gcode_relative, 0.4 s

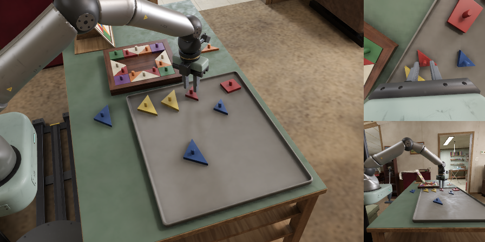R 662 187 46, 0 0 -100, 65 -76 0, 28. Base. Camera 395 -687 800, 18 68 -71, 95 -29 -5

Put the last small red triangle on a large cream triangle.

G91 G1 X-0.1 Y-0.2 Z-13.7
